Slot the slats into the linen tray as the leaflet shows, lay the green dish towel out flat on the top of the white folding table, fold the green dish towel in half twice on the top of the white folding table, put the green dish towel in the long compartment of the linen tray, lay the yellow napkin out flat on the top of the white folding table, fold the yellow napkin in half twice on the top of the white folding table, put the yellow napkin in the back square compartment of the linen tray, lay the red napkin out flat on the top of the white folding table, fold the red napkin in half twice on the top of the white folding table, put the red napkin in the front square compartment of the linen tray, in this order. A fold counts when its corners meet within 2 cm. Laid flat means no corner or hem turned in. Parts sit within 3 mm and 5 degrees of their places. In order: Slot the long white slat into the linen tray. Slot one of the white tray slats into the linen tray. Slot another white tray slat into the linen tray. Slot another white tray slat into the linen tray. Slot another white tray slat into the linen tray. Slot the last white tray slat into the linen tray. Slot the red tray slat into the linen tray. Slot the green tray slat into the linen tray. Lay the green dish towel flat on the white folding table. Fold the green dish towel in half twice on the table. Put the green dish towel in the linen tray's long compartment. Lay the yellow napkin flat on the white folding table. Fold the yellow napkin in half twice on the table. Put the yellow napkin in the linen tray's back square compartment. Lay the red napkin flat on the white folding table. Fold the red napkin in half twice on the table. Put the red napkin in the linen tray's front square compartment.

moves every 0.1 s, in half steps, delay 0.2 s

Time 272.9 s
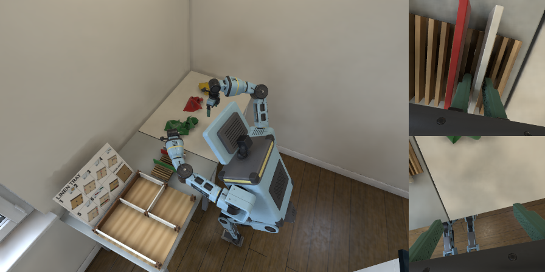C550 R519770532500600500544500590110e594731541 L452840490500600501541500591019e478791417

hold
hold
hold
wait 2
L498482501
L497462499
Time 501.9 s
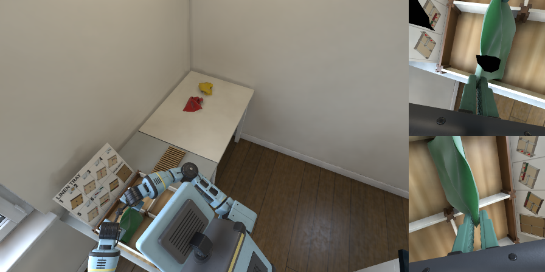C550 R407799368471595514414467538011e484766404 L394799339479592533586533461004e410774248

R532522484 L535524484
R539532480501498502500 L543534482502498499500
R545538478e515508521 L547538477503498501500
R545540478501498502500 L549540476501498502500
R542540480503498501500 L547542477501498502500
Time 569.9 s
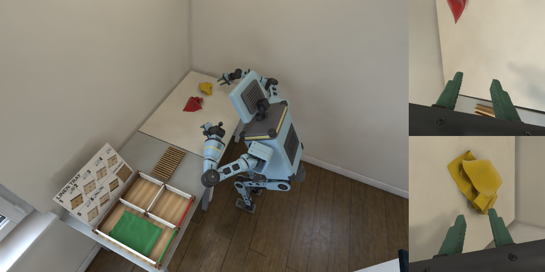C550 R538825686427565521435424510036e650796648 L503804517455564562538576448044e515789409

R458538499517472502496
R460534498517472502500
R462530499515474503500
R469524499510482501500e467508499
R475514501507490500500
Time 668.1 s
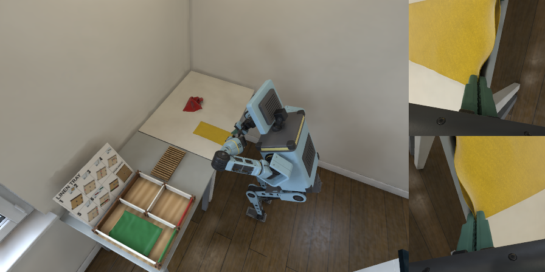C550 R564844546444581514426443536002e620808610 L550844517462579548573557464002e530774431

R478466513498500497500e500472504 L477462511499500498500
R478466513 L478462510498500497500
R478466513499500498500 L477462511
R472466516498500497500 L471462514498500497500
R467462519497500495500 L468462516497500495500e509476495
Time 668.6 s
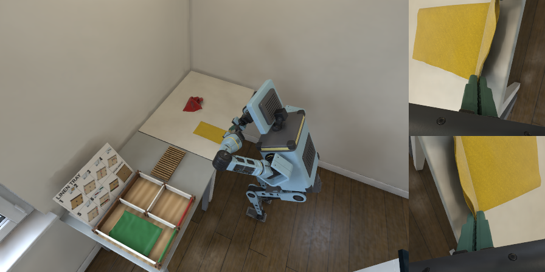C550 R558834549446583513425445537002e620802611 L544834520464581547575555463002e532767427

R465464520499500494500 L464462518497500495500
R465462520499500494500 L463460519497498495500
R464464518497500495500 L463462519497498495500
R463462519497500495500 L461462520497500495500
R463464519497500495500 L460462519497500495500
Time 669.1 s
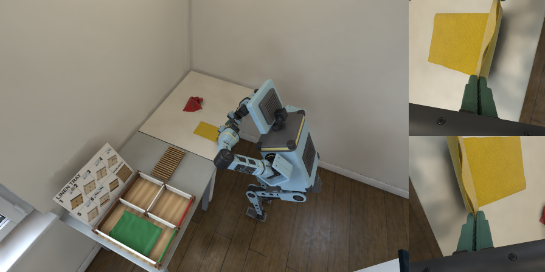C550 R549824554451586511422450538002e618796610 L534823525468584544578549462002e534763427

R463462519497500495500 L462462518496500493500
R463462519498500492500 L462462518496500493500
R464464521498500492500 L460464519497500495500e505490516
R462470522497502495500 L460472519496500493500
R462480522496502493500 L461482520496500493500
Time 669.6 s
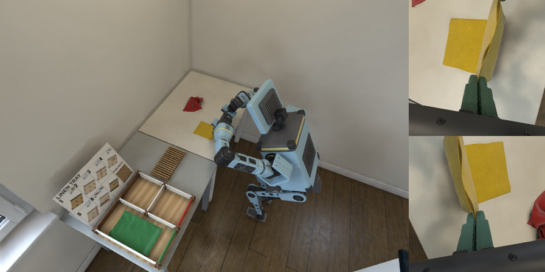C550 R538814560457590508419457539002e613790607 L523813530474587542581543460002e534761430

R463500519497500490500 L462504518495500491500
R463520517497500490500e485498486 L465522516495500491500
R466528517495500491500 L467532515497498490500
R471530517495500491500 L468532516495498491500
R471534517497500490500 L468532516494500490500
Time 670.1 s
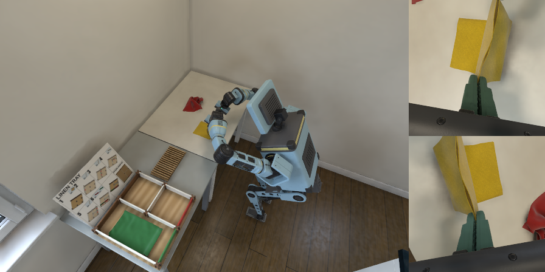C550 R528815564464593504416466541002e609789602 L513815535482591538584534459002e533765437

R471534517497500490500 L468532516494500490500
R472530516497500490500 L469530514495500491500
R478526513498500492500 L475526512497500495500
R488516507498502497500 L485514506498500497500
hold
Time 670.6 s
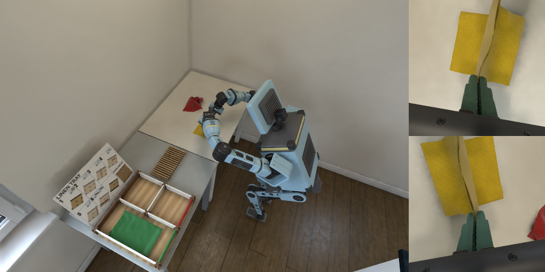C550 R520823569473596500413475542002e604791597 L505823539490594534587525457002e532772446

R500500500500500500500
hold
hold
hold
hold
R490504506499500498500 L489506504499500498500
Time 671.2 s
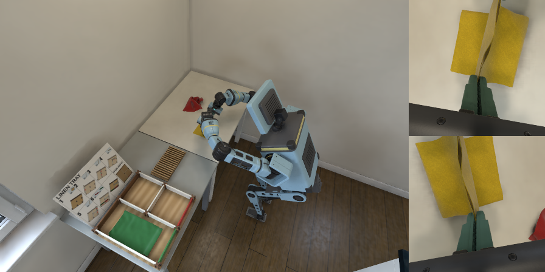C550 R520824569473596500413476543002e603792597 L505823539491594534587524457002e532773447

R477510511499500494500 L477512511497500495500
R471516514498500492500 L471518514496500493500
R473518513497500495500 L473518513497500495500
R476518514498500497500 L477518511497500495500
R478520513500500496500 L478518510497500495500
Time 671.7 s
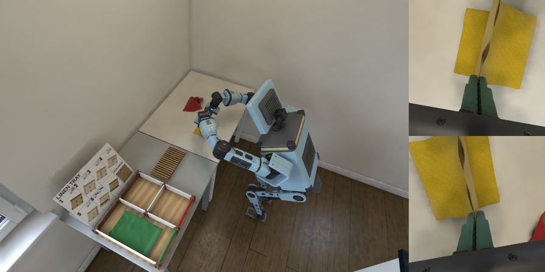C550 R514827571478597497412481543002e599792591 L499827542495595532588519456002e533777454

R481522511499500494500 L478522510498498497500
R483524510 L479526508498498497500
R484524509498500497500 L483526507496500498500
R486524508498500497500 L484524509496500498500
R488524507498500497500 L485526506
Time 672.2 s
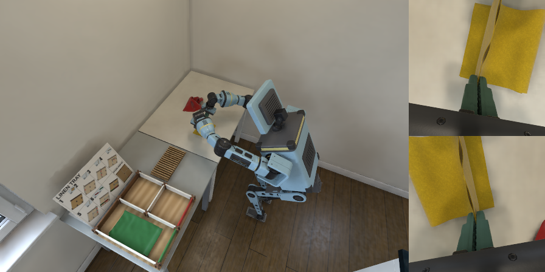C550 R509833574482598495411486543002e594793584 L494833545499595530589514456002e536782464

R490524506 L487526505499500498500
R491524505501502497500 L489524504499500498500
R493522504 L491520505499500498500
R493522504499500498500 L493520504499500498500
R493520504 L493522504
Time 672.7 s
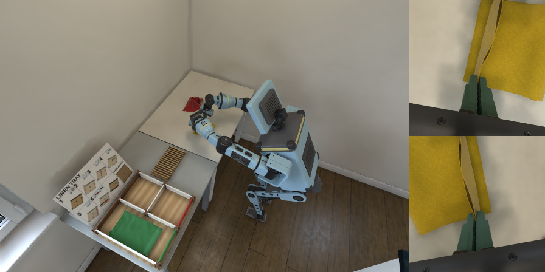C550 R506840575484599494411488544002e591794578 L490840546502596529589512456002e539788472

R495512503499500498500
L500508500497500499500
hold
hold
hold
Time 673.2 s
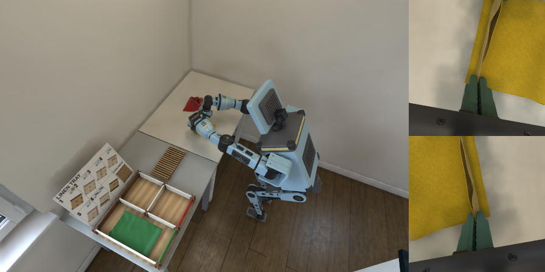C550 R505842576485599493411490544002e590794574 L489842547502596528589511456002e542790477

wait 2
R497500502501500502514 L497506502501500502515
R493500504502500503516 L492506502502500503516
R489500504503500505500 L490504503500500504500
R487498505503500505510 L490498506501500506510
R488498507504500507500 L489498509504500507500
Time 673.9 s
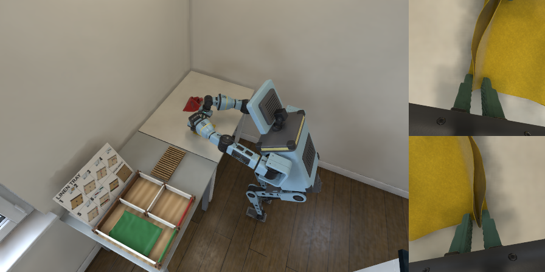C550 R504842577484598494411488544018e590794574 L488843547501596529589512456018e542790477

R487498505504500507508 L485498506505500509508
R487498505504500507500 L485496506504500507500
R489492504504500507503 L490490506503500505503
R495480503 L498480504502500503500
R502468499 L503468498
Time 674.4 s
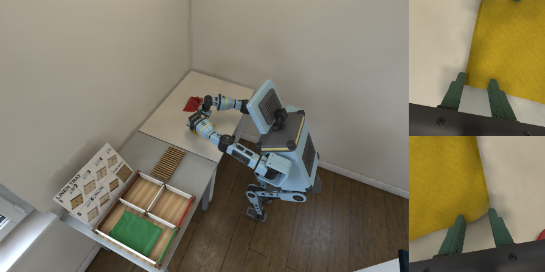C550 R500842578478597498412481543039e590794574 L485842549495595532588519457039e543790477

R516462491498500497500 L515462489498500497500
R525464488496500493500 L524462486496500493500
R517478493 L518478492
R505492497
L500502500
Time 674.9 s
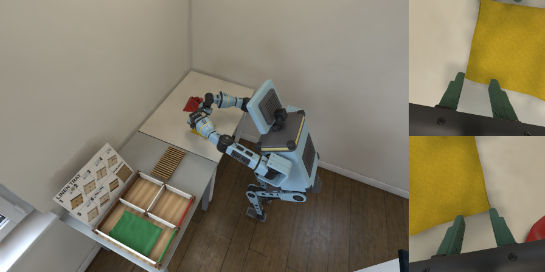C550 R503833577479598497412482543039e591791578 L488833547496595531588518456039e539784471

hold
R502500499500502500505 L502498496
R508500493500514496500e506494506 L506496483
R516502488499528494505 L512494465e470480437
R520500486499534494500 L519490445
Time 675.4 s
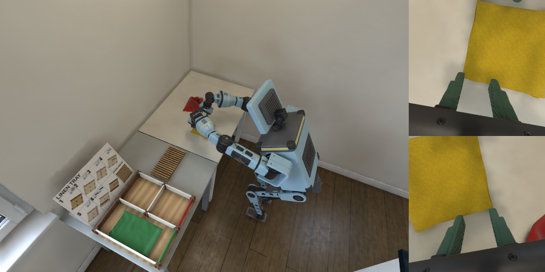C550 R504833576480598497412483545044e591791578 L489833547496595531588517456039e537784467

R521498485498534492504 L522486431
R520504483498534489500 L529492423
R519502482499534491504 L535492422500500500505
R519502482498534492500 L545496427
R518502483498534492504 L556498433501500502506
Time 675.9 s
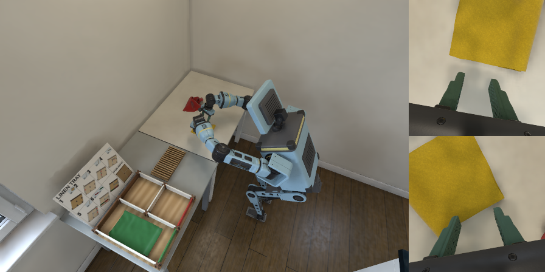C550 R509833572487599502430490571057e592790580 L495830530496595531588518457039e530777440

R517504481498534492500 L560500437501500502500e503482415
R516504479499534494504 L563502438501500502505
R514504480498534497500 L562502440502500503500
R511506480498534497504 L561502441502500503504
R509504481498534497500 L557498446
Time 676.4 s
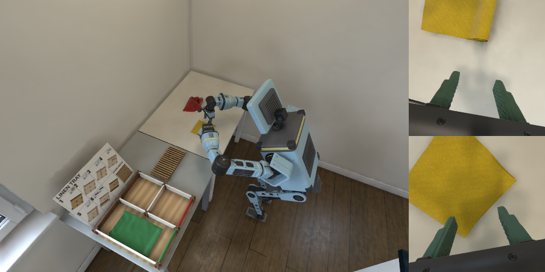C550 R514834567494600503457494590065e592791580 L511830511493594532588521457054e531773416

R510504478497534499503 L551500449501502502500e516494444
R509506476497534499500 L541500460
R509506476498534497504 L531500470500500500500
R508506474498534497500 L516500484
R506506475497536499504 L504500495500500500505
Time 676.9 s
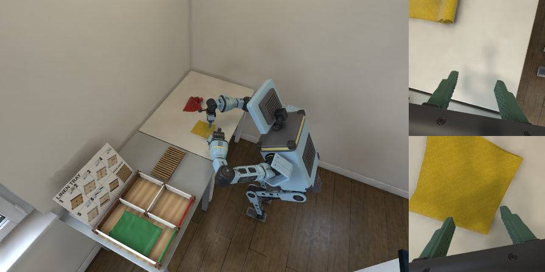C550 R517835561497600503488497599076e592793579 L525830498491594534587524457058e535773402

R507508477497534499500
R509508476497534499503
R509506476497534499500 L500500500500500500497
R507504477498534497503
R504508479498532497500
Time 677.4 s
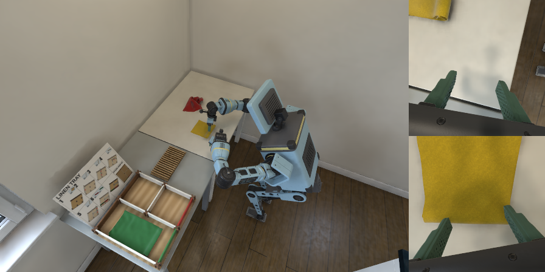C550 R519837554499600501522499598083e592796578 L527830497490594534587524457063e536773401

R503512482497528499500
R504514491498516501500
R503514498
R502518499
R501520497
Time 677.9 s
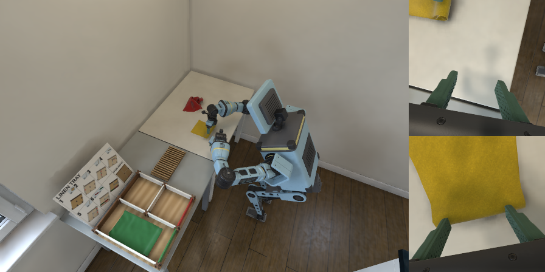C550 R521840550500600500544500590086e591799578 L527830497490594534587524457060e536773401

R501518497
R500516500
R500512500
hold
R501508502 L498502501
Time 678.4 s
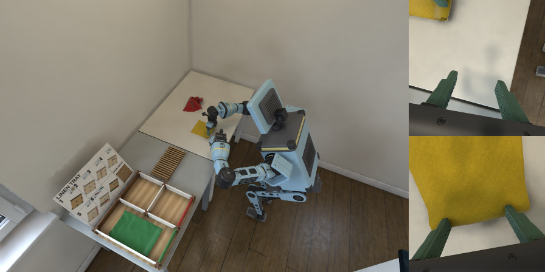C550 R521844549499600499544501590086e592801578 L527830497490594534587525457060e536773401

hold
hold
hold
R503504501
R506504499
R508504498
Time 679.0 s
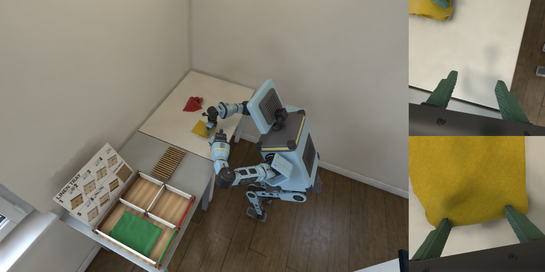C550 R521844549499600499544501590086e592802578 L527830497490594534587525457060e535773401

R507504496
R509502495
R510500497
R508500498
R505500497
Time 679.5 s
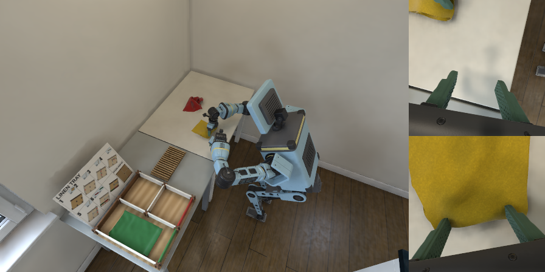C550 R523845548500600500544500590086e593803579 L527830497490594534587524457060e535773401

R503500498
R503500498
hold
hold
hold
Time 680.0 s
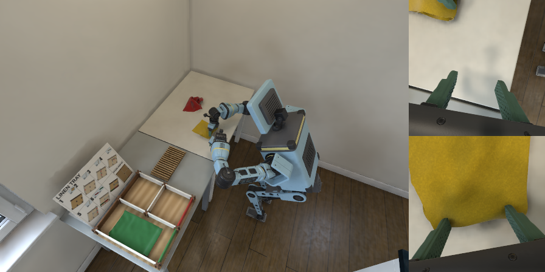C550 R524845548500600500544500590086e593803580 L527830497490594534587524457060e535773401

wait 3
R498500501
R495500503
R493500504
R493500504
R491500505
R491500505
R491500505
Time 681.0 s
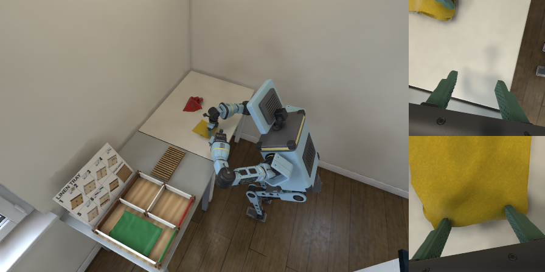C550 R523845548500600500544501590086e592802579 L527830497490594534587524457060e535773401

R493500504
R495500503
R497500502
hold
hold
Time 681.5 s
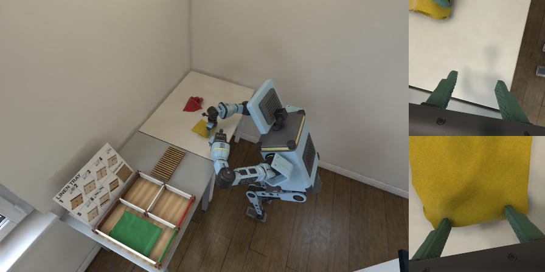C550 R521845549500600500544501590086e592802578 L527830497490594534587524457060e535773401

R500492500
R501482502
R502476503
R503478505e500482507
R506478515501500502500
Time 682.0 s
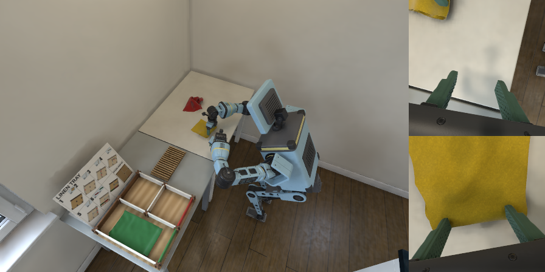C550 R521842550500600500544500590086e592800578 L527830497490594534587524457060e535773401

R511478526503502505500
R514474536505502509500
R518474543505500509500
R519474544505500509500
R518476543505500509500
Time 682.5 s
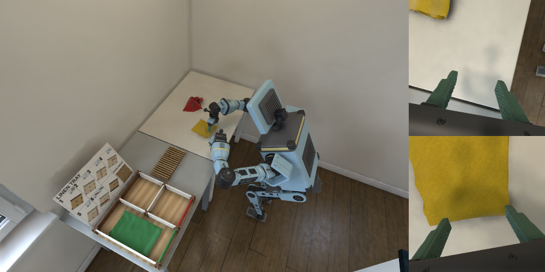C550 R524835556495600502544500590086e596797587 L527830497490594534587525457060e535773401

R514478536504500507500
R511484526503500505500
R506492515
hold
hold
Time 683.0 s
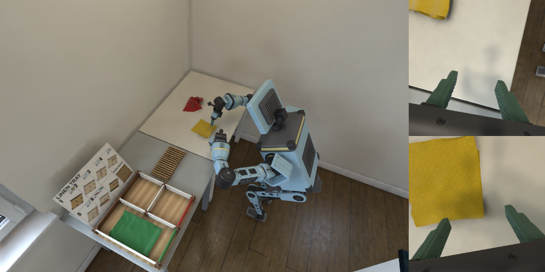C550 R528830566488599506544500590086e601796594 L527830497490594534587525457060e535773401

hold
R485508495498504497495
R469518490496510493488
R459526485495512491500
R458530483495514491494
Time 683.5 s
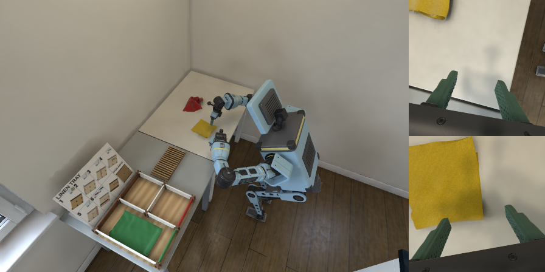C550 R524832565491599505547500588074e598796590 L527830497490594534587525457060e535773401

R458528483495516491500
R459526485493514492500
R470522488495510496500
R482518492498506497500
R491516496
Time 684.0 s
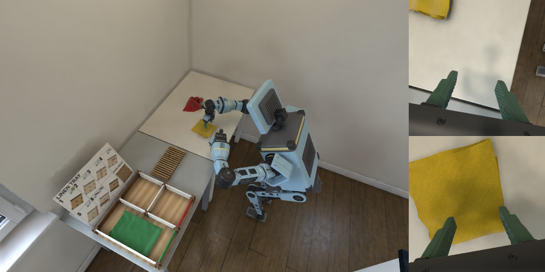C550 R514839561499600500558500581068e589796573 L526830497490594534587524457060e535773401

R495516499500500500503
R496518500
R496518500501500502496
R497518499
R498516501500500500500
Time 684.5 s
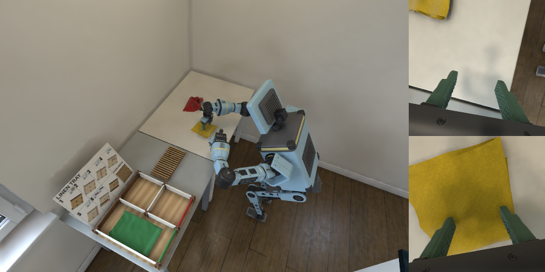C550 R512844560500600500559500581070e588797569 L527830497490594534587524457060e535773401

R499510498500494500500
R500504496500488500500
R502500496500484500500
R504500495500482500500
R503500498500482500500
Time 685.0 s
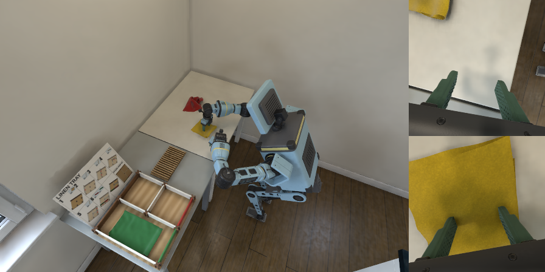C550 R512846560500600500552500585066e588798569 L527830497490594534587524457060e535773401

R503500498500480500500
R505500497500478500500
R504502495500478500500
R504502495500478500500e501494506
R504500495500476500500
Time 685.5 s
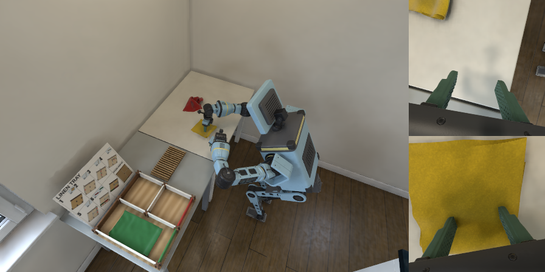C550 R513846559500600500535500594066e589799571 L527830497490594534587524457060e535773401

R504498495500474500497
R506500494499472498503
R506498494499472498500
R504498495500472500497
R504500495500470500495
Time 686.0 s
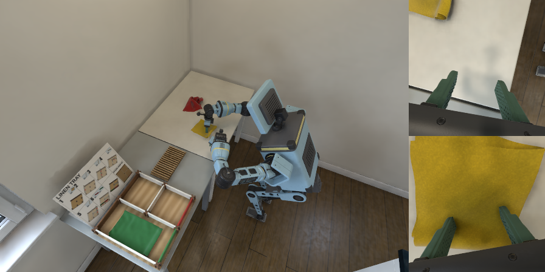C550 R514846557501600500510500600069e589798573 L527830497490594534587524457060e535773401

R505502493500470500490
R507500492500470500500
R507500492500468500510
R506500494500468500500
R506500494500466500500
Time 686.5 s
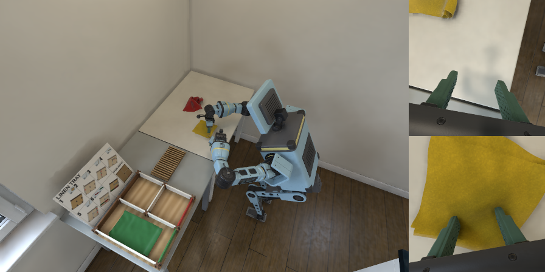C550 R516846555500600500480500598060e590799574 L527830497490594534587524457060e535773401

R506502494500466500500
R508502493500466500500
R507500492500466500500
R506500494500468500500
R502500496500480500500
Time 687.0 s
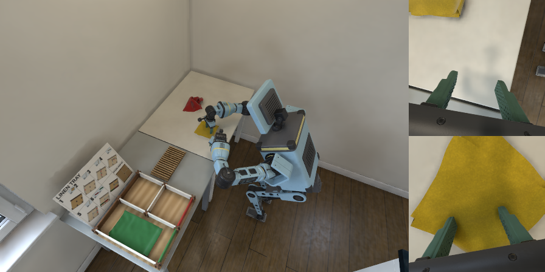C550 R518846554500600500449500586066e591800576 L527830497490594534587524457060e535773401

hold
R500500500
hold
R500500500500498500500
R502500496500484500500e500492504
R506500494500470500500
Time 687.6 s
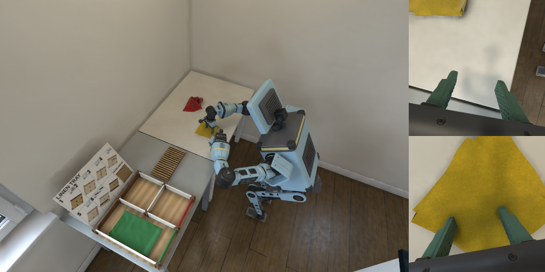C550 R518846553500600500441500581066e591800577 L527830497490594534587524457060e535773401

R506500494500464500500
R505498493499464498500
R507500492500464500500
R507500492500464500500
R506500494500464500500
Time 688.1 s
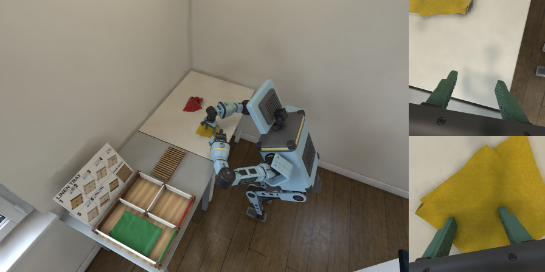C550 R520846551500600500419500558066e591800578 L527830497490594534587524457060e535773401

R507500492500464500500
R508502493500464500500
R508502493500464500500
R508500493500464500500
R506500494500464500500
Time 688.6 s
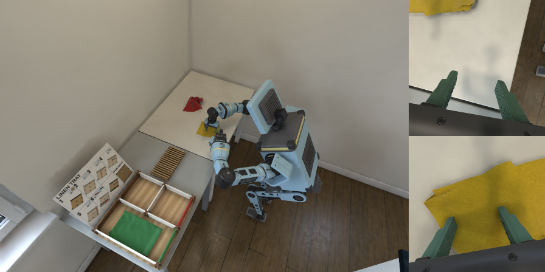C550 R521846549500600500404500526066e592800579 L527830497490594534587524457060e535773401

R506500494500464500500
R507500492500464500500e502492503
R507500492500466500500
R505500493500466500500
R506500494500466500500
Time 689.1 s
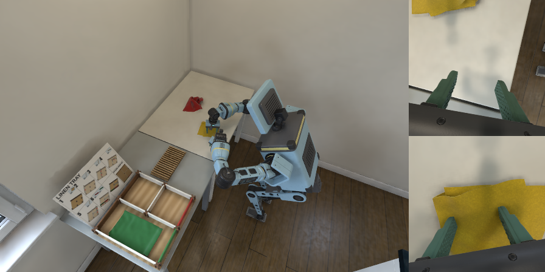C550 R523846547500600500400500492066e593799580 L527830497490593534587525457060e535773401

R508500493500466500500
R508500493500468500500
R506500494500468500500
R504498495500468500500
R504498495500470500500
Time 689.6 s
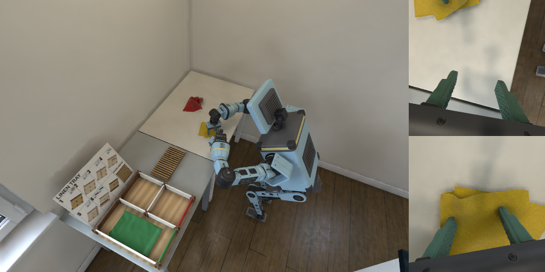C550 R525846546500600500408500461066e593800581 L527830497490594534587524457060e535773401

R506500494500472500500
R505500493500472500500
R503500494500472500500
R504502495500472500500
R506502494500474500500
